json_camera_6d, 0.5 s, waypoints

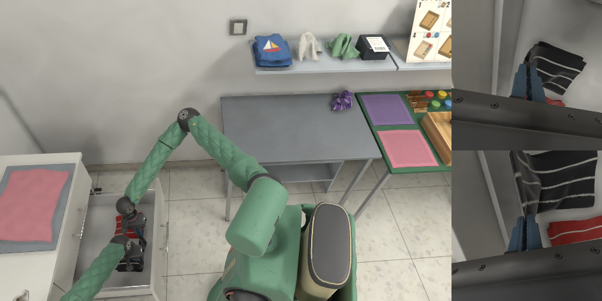R -430 422 1670, 18 79 59, -98 17 8, 4. L -422 518 1595, 16 54 82, -98 17 8, 4. Base. Camera 2120, 3 -61 -79
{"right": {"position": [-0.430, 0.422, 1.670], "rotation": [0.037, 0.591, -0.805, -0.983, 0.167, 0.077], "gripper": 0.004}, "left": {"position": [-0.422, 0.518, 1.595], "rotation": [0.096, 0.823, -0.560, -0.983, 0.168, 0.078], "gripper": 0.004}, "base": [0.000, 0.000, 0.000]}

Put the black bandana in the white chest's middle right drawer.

{"right": {"position": [-0.521, 0.466, 1.726], "rotation": [-0.004, 0.598, -0.801, -0.969, 0.197, 0.152], "gripper": 0.005}, "left": {"position": [-0.515, 0.561, 1.652], "rotation": [0.076, 0.820, -0.567, -0.970, 0.193, 0.149], "gripper": 0.001}, "base": [0.000, 0.000, 0.000]}
